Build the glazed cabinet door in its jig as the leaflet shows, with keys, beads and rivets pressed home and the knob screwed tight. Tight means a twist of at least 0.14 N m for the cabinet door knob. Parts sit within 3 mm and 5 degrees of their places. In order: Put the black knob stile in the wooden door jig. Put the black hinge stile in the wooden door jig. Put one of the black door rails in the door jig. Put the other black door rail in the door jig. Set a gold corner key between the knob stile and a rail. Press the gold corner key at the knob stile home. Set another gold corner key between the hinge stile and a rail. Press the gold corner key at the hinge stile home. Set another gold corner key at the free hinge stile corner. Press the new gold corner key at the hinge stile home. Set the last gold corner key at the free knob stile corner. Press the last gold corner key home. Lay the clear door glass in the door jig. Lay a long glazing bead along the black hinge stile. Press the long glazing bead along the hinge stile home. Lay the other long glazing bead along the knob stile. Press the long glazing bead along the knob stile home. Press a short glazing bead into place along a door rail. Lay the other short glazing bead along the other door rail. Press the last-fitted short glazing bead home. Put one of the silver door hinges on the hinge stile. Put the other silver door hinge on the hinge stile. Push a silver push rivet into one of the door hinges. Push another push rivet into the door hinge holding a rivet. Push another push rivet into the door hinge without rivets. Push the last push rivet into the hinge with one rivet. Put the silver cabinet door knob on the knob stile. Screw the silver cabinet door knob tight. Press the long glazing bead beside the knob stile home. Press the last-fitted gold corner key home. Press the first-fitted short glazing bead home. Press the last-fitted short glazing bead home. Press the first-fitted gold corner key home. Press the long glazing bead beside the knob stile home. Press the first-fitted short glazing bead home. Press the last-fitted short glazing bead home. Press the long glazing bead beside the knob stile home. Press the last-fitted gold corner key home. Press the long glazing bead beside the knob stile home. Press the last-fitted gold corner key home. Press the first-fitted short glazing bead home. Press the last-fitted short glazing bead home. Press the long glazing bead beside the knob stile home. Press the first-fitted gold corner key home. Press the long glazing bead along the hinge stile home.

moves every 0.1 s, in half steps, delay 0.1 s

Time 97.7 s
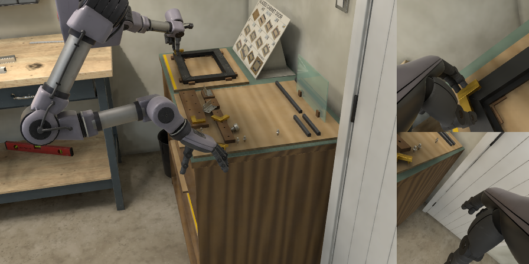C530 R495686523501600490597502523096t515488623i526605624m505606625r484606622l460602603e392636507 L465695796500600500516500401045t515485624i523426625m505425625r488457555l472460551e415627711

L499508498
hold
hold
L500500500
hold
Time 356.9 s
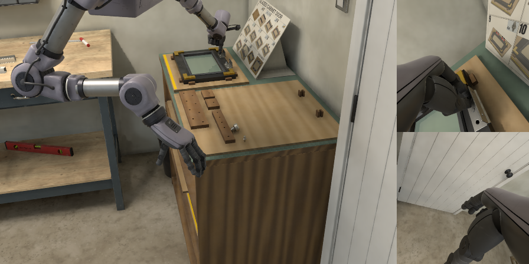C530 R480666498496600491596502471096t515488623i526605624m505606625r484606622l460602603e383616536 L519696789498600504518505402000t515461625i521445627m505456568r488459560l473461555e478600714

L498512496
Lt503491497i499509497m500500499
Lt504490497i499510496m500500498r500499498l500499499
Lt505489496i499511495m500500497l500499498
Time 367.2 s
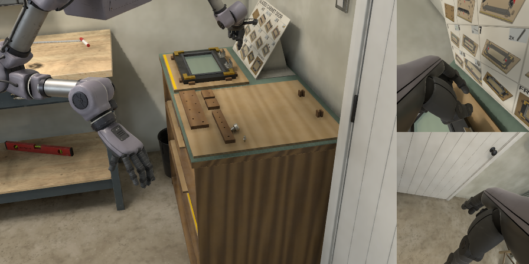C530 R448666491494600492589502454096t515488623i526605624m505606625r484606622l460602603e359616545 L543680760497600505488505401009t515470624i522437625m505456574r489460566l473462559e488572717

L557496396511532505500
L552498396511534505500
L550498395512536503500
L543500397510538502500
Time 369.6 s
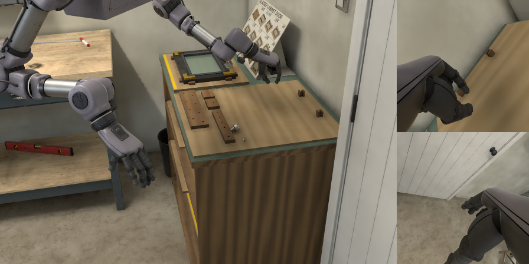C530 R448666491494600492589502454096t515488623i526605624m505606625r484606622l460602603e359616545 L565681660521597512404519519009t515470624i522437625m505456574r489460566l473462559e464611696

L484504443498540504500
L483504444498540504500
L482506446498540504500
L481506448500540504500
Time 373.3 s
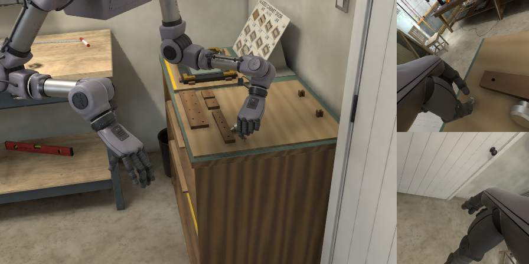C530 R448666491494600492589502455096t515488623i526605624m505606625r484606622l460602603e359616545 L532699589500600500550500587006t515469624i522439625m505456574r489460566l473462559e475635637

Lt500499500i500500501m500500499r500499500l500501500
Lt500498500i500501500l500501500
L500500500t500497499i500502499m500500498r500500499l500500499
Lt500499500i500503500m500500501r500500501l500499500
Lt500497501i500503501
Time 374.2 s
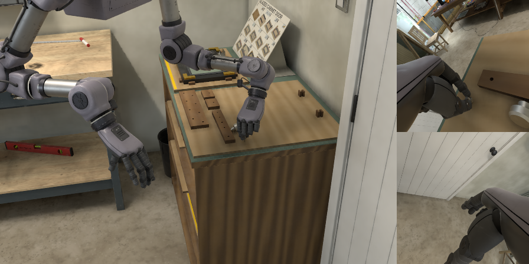C530 R448666491494600492589502455096t515488623i526605624m505606625r484606622l460602603e359616545 L532700589500600500550500587000t515463625i521444626m505456574r489460566l473462560e475635637

Lt501495498i500505497m500500498r500500498l500500498
Li500504498m500500497r500500497
Lt501493499i500506499m500500497r500500497l500500497
Lt501494499m500500497r500500497
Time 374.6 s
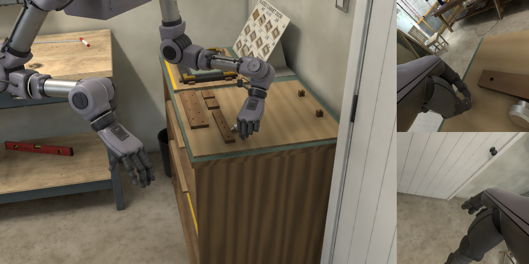C530 R448666491494600492589502455096t515488623i526605624m505606625r484606622l460602603e359616545 L532700589500600500549500587000t515463624i521446625m505456573r489460565l473462558e475635637

L500496500
L500474500m500500498r500499498l500499499
L501454503498498499500
L506448520496488498500
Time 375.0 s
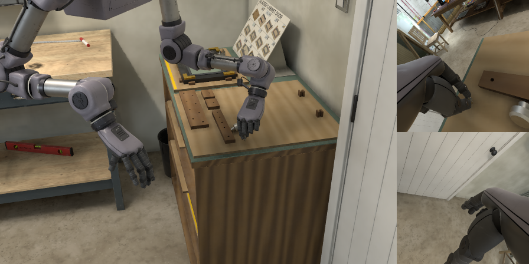C530 R448666491494600492589502454096t515488623i526605624m505606625r484606622l460602603e359616545 L532698589500600500550500587000t514462625i521446626m505456570r489459561l473462556e474636637

L509456539497478497500
L511472555496468494500
L514486558494464493500
L514492563494462493500
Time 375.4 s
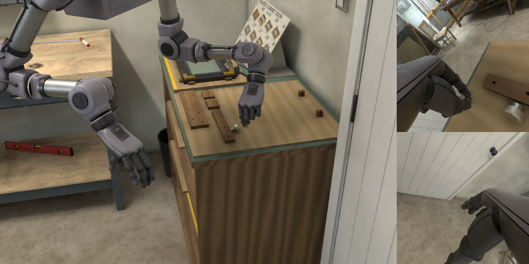C530 R448666491494600492589502455096t515488623i526605624m505606625r484606622l460602603e359616545 L534689595503600498537500593000t514462625i521446626m505456569r488459561l473461555e471635649

L516494564494462493500
L514494563495460491500
L514494563495460491500
L514494563495462491500
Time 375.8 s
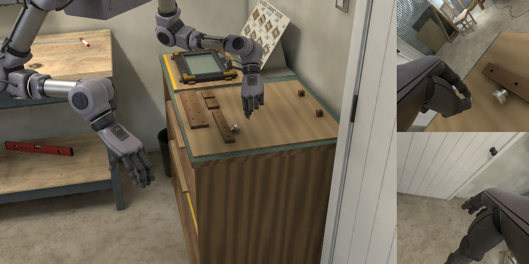C530 R448666491494600492589502455096t515488623i526605624m505606625r484606622l460602603e359616545 L537687608509600497511502599000t514462625i521446626m505456569r488459561l473461555e468629670

L515494566496462489500
L514494563498462490500
L513494560498460490500
L512496562498460490500
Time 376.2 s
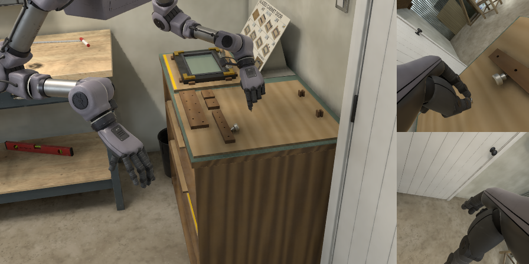C530 R448666491494600492589502455096t515488623i526605624m505606625r484606622l460602603e359616545 L540686621516599498484505599000t514462625i521446626m505456569r488459561l473461555e464619686

L511496564500462491500
L512496562501462492500
L512496562502460490500
L512496562502460490500
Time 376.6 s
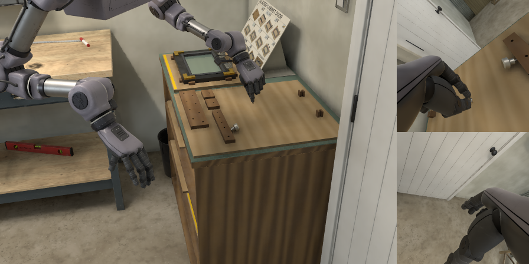C530 R448666491494600492589502455096t515488623i526605624m505606625r484606622l460602603e359616545 L543685634521598502457508590000t514462625i521446626m505456569r488459561l473461555e460611696

L511496564502460490500t503495498m500500499l500500499
L512496562504460491500
L511498564503460493500
L509498563503460493500
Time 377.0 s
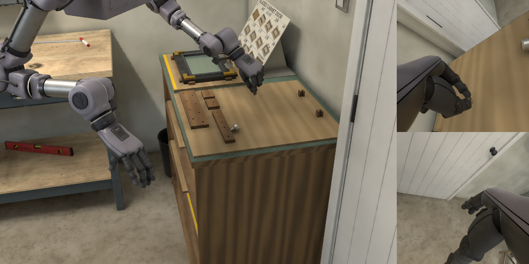C530 R448666491494600492589502455096t515488623i526605624m505606625r484606622l460602603e359616545 L546683647525596509434510575000t515462624i521446626m505456568r488459561l473461555e456606700

L509498565503460493500
L509498565503460493500
L509498563505460493500
L509496563504460495500
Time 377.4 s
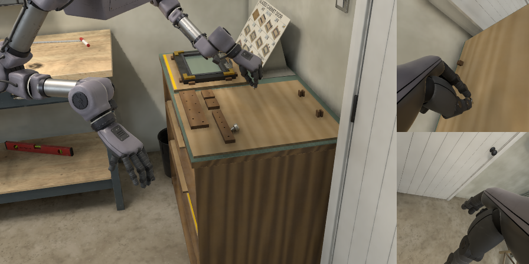C530 R448666491494600492589502455096t515488623i526605624m505606625r484606622l460602603e359616545 L547683658526595517419512557000t515462624i521446626m505456568r488459561l473462555e457600704

L507496564504460495500
L505496568504458495500
L506496566503458497500
L504498565503460497500
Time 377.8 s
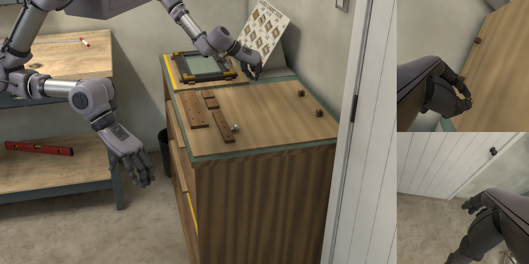C530 R448666491494600492589502455096t515488623i526605624m505606625r484606622l460602603e359616545 L549682674522594527405514530000t515462624i521446626m505456568r488459561l473462555e459596707

L503498567503460497500
L501498568503460499500
L501498568501460498500
L501498568501460498500t500495499i499507497
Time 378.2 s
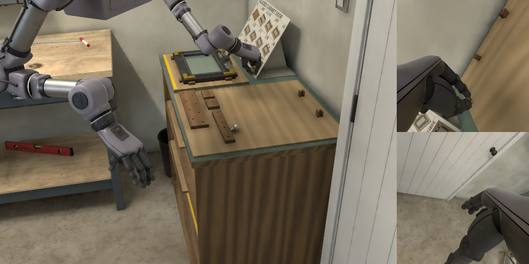C530 R448666491494600492589502455096t515488623i526605624m505606625r484606622l460602603e359616545 L549681687515593534401515502000t515462624i521446626m505456568r488459561l473462555e462594709

L497498566502460501500
L494498567502460501500
L494500569500460500500
L491502570498460499500
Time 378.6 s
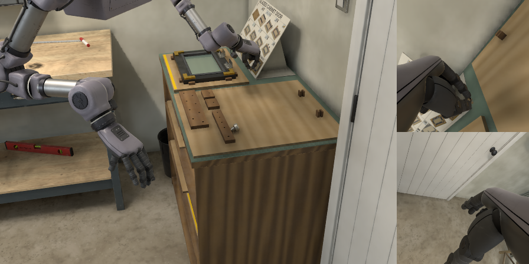C530 R448666491494600492589502455096t515488623i526605624m505606625r484606622l460602603e359616545 L548681702505593537405515474000t514463625i521447626m505456568r488459561l473462555e466590711

L491500570498462499500t503494498i500505498
L490500572498460499500
L488500571496462498500
L485502570495462498500
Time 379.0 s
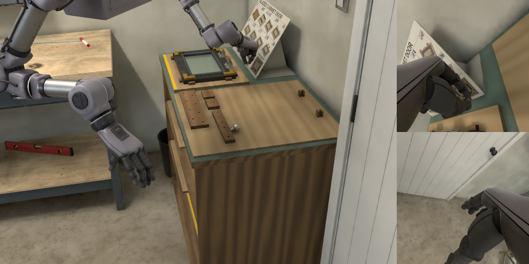C530 R448666491494600492589502455096t515488623i526605624m505606625r484606622l460602603e359616545 L546681715497594535414515451000t515463625i521446626m505456568r488459561l473462555e471586714

L483502573495460498500
L480502574495460498500
L479502574495460498500
L474502574493462495500
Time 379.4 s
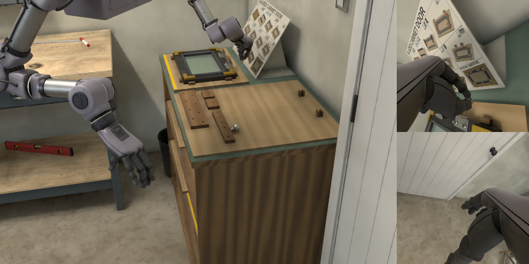C530 R448666491494600492589502455096t515488623i526605624m505606625r484606622l460602603e359616545 L542682731489595528434514426000t515463624i521446626m505456568r488459561l473462555e477579716

L474504574494462493500
L471504575494462493500
L470504572492462492500
L468504573493462490500
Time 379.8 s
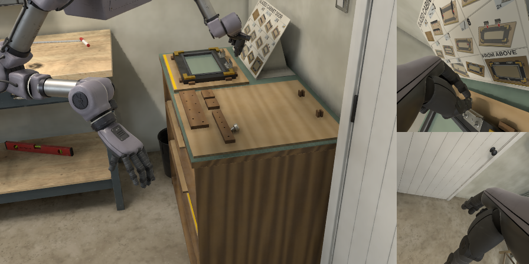C530 R448666491494600492589502455096t515488623i526605624m505606625r484606622l460602603e359616545 L537683746486597520457512411000t515463624i521446626m505456568r488459561l473462555e481575717

L466504572493464490500
L464506572492464488500
L463506573494464489500
L461508574495462487500
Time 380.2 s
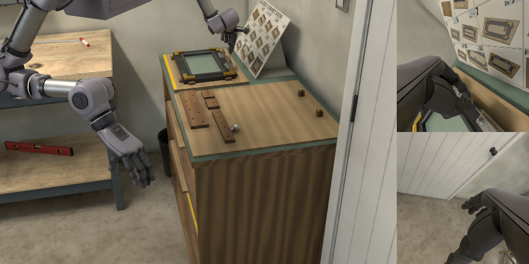C530 R448666491494600492589502455096t515488623i526605624m505606625r484606622l460602603e359616545 L530684761489599511483509402000t515463624i521446626m505456568r488459561l473462555e481574717

L462510571495464487500
L463516569495466487500
L468522558499472488500
L478528536499482493500
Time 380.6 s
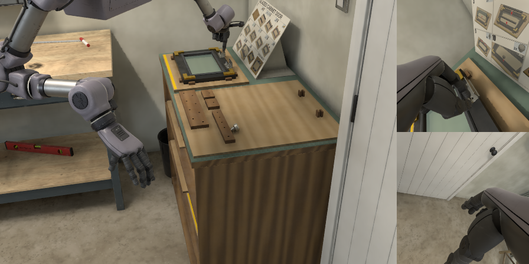C530 R448666491494600492589502455096t515488623i526605624m505606625r484606622l460602603e359616545 L522686775497600505509505401000t515463624i521446626m505456568r488459561l473462555e478580716

L490530513501492498500
L499520502
hold
hold
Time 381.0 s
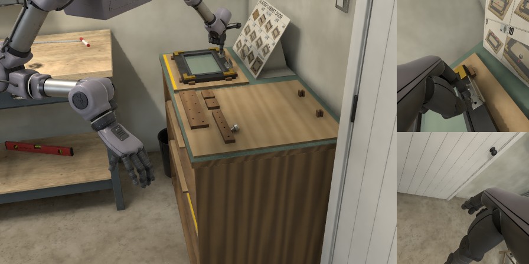C530 R448666491494600492589502454096t515488623i526605624m505606625r484606622l460602603e359616545 L520692780499600504518504402000t515463624i521446626m505456568r488459561l473462555e477591711

L501502503501500498500
L500506500
L500508500
L502506501t501494499
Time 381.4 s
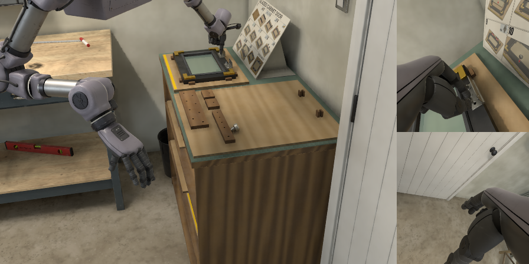C530 R448666491494600492589502454096t515488623i526605624m505606625r484606622l460602603e359616545 L520692780500600504518504402000t515463624i521446626m505456568r488459561l473462555e477592710

L502506501
L500506500
L500506500
L500504500
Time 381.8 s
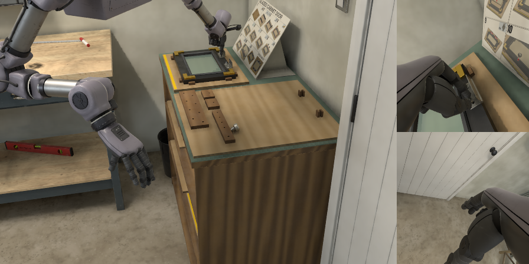C530 R448666491494600492589502455096t515488623i526605624m505606625r484606622l460602603e359616545 L520693780500600504518504402000t515463625i521446626m505456568r488459561l473462555e477594709

hold
hold
hold
L500506500t502490497i499509497r500500499
L500512500t502487495i499512495m500499498r500500498l500499498
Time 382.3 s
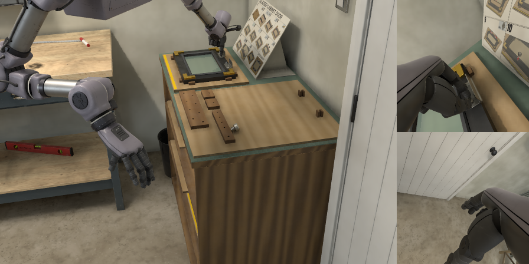C530 R448666491494600492589502454096t515488623i526605624m505606625r484606622l460602603e359616545 L520694780500600505518504402000t515463625i521446626m505456568r488459561l473462555e478595708

L501514498i499513495m500500497r500499497
L501512498t503488496m500500497l500499498
L498510499m500500497r500499498l500499498
L497510497
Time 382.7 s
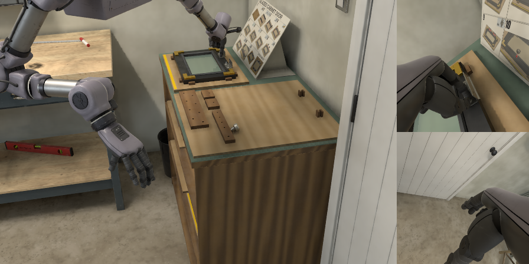C530 R448666491494600492589502455096t515488623i526605624m505606625r484606622l460602603e359616545 L520696780500600505518504402000t513461624i521446626m505456565r488458558l472460553e479598706

hold
hold
hold
L497504497t502494499i499506498
L497502497t501500500i500501500
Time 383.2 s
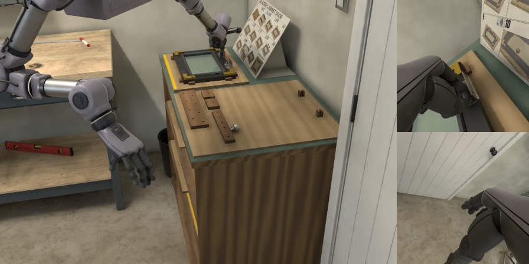C530 R449666491494600492589502454096t515488623i526605624m505606625r484606622l460602603e359616545 L520697780500600505518505402000t513462624i521447626m505456563r488457557l472460551e479599705

Lt500501500i500499500
hold
L496500498t500501499i500500499
L496496498t500501500i500499500
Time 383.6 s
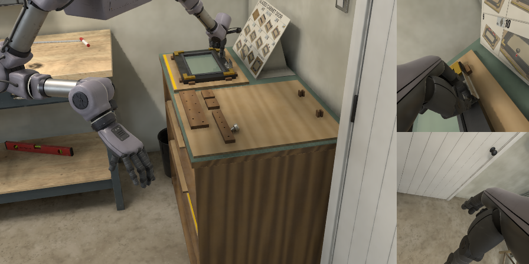C530 R448666491494600492589502454096t515488623i526605624m505606625r484606622l460602603e359616545 L520696780500600505518505402000t513463624i521445626m505456563r488457557l472460551e479599706

L498490499t500505500i500496499m500500501
L500482500t501508500i501492499m500501505r500502504l500501504
L502466501t501506500i501491499m500500506r500502506l501503505
L501458503t501503500i500496500m500500506r500502506l501502506
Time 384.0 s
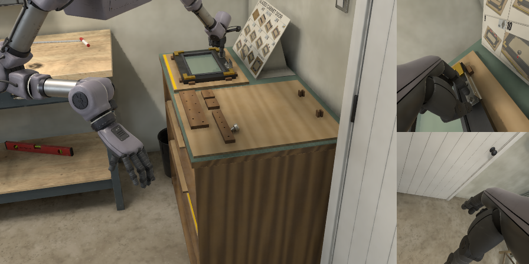C530 R448666491494600492589502455096t515488623i526605624m505606625r484606622l460602603e359616545 L520694780500600505518505402007t514469624i522438625m505457567r488459559l472461553e477595708

L500462500m500500506r500501505l500501504
L499474497l500500503
L499486497i500501500r500500502
Lm500500501
